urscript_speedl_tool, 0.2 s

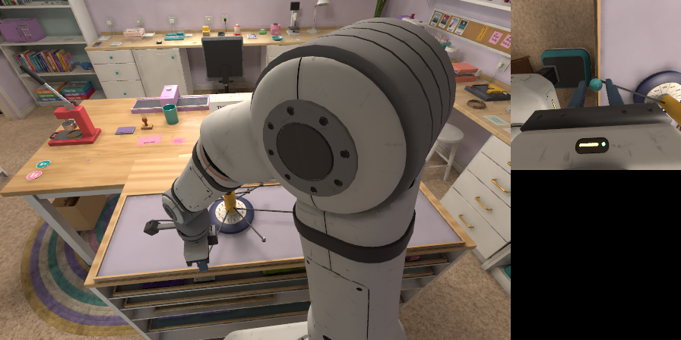R -131 577 302, 0 100 0, -17 0 99, 36. Base. Camera 658, 0 67 74, 100 0 0

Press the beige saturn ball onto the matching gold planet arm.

speedl(in_tool([-0.001, 0.000, -0.014, 0.00, 0.00, 0.00]), a=5)
rq_move(171)
set_base([0.000, 0.000, 0.00])
